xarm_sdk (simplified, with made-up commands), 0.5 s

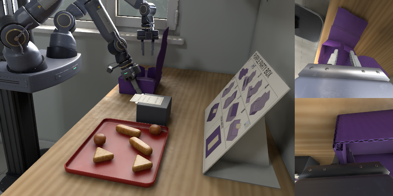R 550 -32 23, 49 0 -87, -5 100 -2, 16. L 519 239 141, 6 -8 -99, 93 36 3, 38. Base. Camera 817 -1093 437, -19 90 -38, 97 23 5
right.set_servo_cartesian([550.4, -32.2, 23.4, -178.4, 29.1, -176.5])
right.set_gripper_position(125)
left.set_servo_cartesian([518.7, 239.4, 140.7, 178.2, 5.5, 111.1])
left.set_gripper_position(292)
base.move(0.0, 0.0, 0.0)

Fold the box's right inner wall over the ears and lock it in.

right.set_servo_cartesian([551.0, -32.0, 21.4, -178.5, 29.7, -176.5])
right.set_gripper_position(71)
left.set_servo_cartesian([520.0, 302.5, 187.6, 186.4, 15.7, 162.3])
left.set_gripper_position(200)
base.move(-0.1, 0.0, 0.0)
